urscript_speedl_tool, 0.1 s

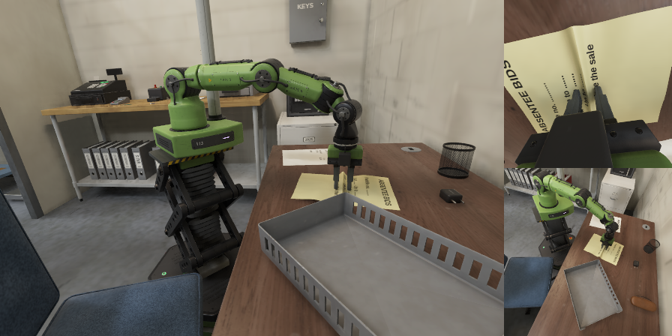R 260 344 718, 0 100 0, -95 0 33, 27. Camera 357, -2 35 94, 100 6 0

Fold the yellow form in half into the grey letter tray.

speedl(in_tool([-0.005, -0.001, 0.000, 0.00, 0.00, 0.00]), a=5)
rq_move(185)
